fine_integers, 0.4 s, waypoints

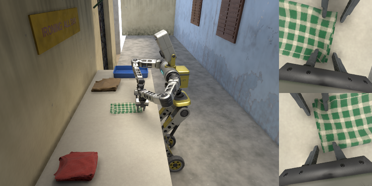R 328 49 17, 8 32 -94, 100 -1 8, 46. L 328 172 17, 8 -32 -94, -100 0 -9, 46. Base. Camera 467 1630 923, -8 -89 -45, -100 9 -1
32845,4909,1687,-20679,-20850,-4322,4578,32807,17181,1696,20593,-20966,4321,4561,0,0,0

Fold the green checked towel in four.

33269,4882,1089,-20711,-20914,-4389,3278,33184,17201,1268,20603,-20976,4330,3263,-12,0,0
